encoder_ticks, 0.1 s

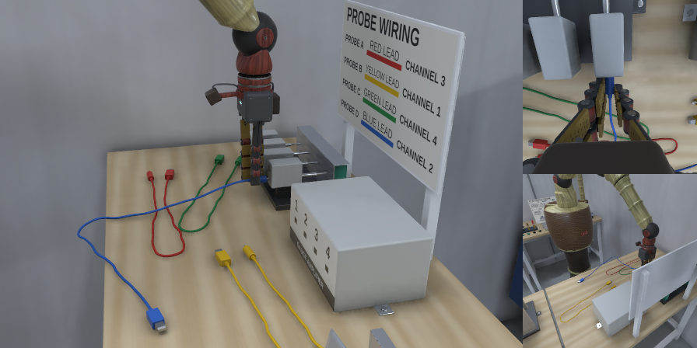R joints -2 62 23 52 0 43 15, 768 20 69, -1 0 -100, -22 -97 0, 12. Torso joints 411. Camera 324 -892 515, 41 82 -40, 89 -45 0
2031,2750,2312,2643,2047,2537,2213,12,411

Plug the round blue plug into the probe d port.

2032,2763,2302,2629,2046,2544,2212,0,411
